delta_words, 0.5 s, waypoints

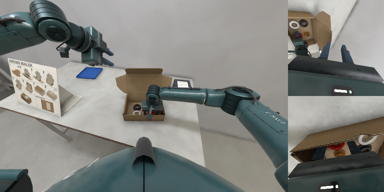R 46 509 350, 0 99 13, -100 0 0, 65. L -147 181 411, 30 69 66, -4 -68 73, 35. Base. Head 0 45. Camera 530, 0 71 71, 100 0 0

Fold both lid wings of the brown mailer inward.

R right 16 up 98 away 9 ccw 6 tipleft 1 open 1 L left 19 down 66 away 58 tipnear 35 cw 1 tipleft 2 open 12 B500500500
